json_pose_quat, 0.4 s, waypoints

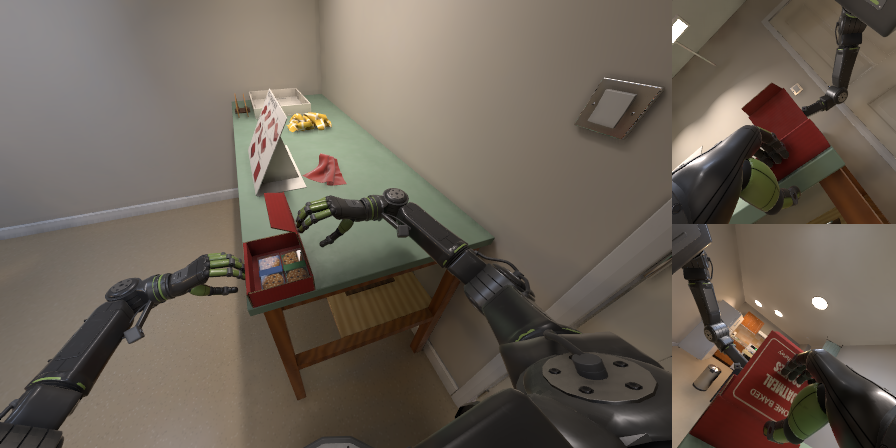R 505 -154 972, 6 81 -59, 4 59 81, 68, tips 15 5 124, 21 88 126, 4 89 125, -12 89 122, -27 91 108. L 523 47 873, -7 -82 -58, 5 57 -82, 41, tips 15 -19 125, 21 -75 125, 4 -75 125, -12 -75 122, -28 -77 109. Base. Camera 101 -35 1373, 69 -30 -66, -40 -92 0
{"right": {"position": [0.505, -0.154, 0.972], "rotation": [0.018, 0.034, 0.890, 0.454], "gripper": 0.068, "thumb": [0.015, 0.005, 0.124], "index": [0.021, 0.088, 0.126], "middle": [0.004, 0.089, 0.125], "ring": [-0.012, 0.089, 0.122], "little": [-0.027, 0.091, 0.108]}, "left": {"position": [0.523, 0.047, 0.873], "rotation": [0.018, -0.039, -0.887, 0.460], "gripper": 0.041, "thumb": [0.015, -0.019, 0.125], "index": [0.021, -0.075, 0.125], "middle": [0.004, -0.075, 0.125], "ring": [-0.012, -0.075, 0.122], "little": [-0.028, -0.077, 0.109]}, "base": [0.000, 0.000, 0.000]}

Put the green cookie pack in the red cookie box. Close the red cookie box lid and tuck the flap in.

{"right": {"position": [0.506, -0.138, 0.967], "rotation": [0.018, 0.034, 0.896, 0.443], "gripper": 0.070, "thumb": [0.015, 0.004, 0.124], "index": [0.021, 0.090, 0.126], "ring": [-0.012, 0.090, 0.122], "little": [-0.027, 0.092, 0.109]}, "left": {"middle": [0.004, -0.076, 0.125], "ring": [-0.012, -0.076, 0.121]}}
